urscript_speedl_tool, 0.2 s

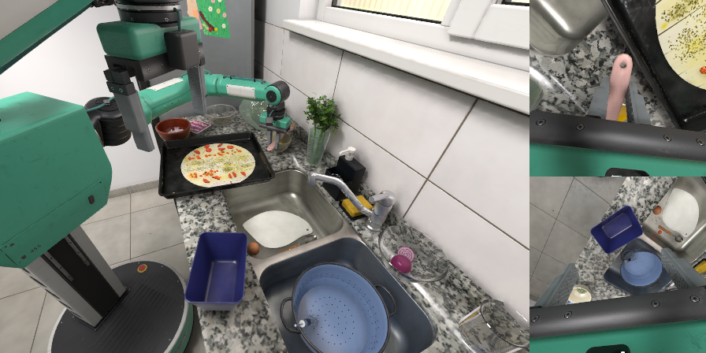R -122 158 309, 0 100 0, 37 0 93, 110. L 54 507 817, 0 100 0, -90 0 44, 22. Camera 1479, 2 64 77, 100 -4 0

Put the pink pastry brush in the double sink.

speedl(in_tool([0.000, 0.000, 0.000, 0.00, 0.00, 0.00]), a=5) # right
rq_move(0) # right
speedl(in_tool([-0.009, 0.001, -0.086, 0.00, 0.00, 0.00]), a=5) # left
rq_move(255) # left
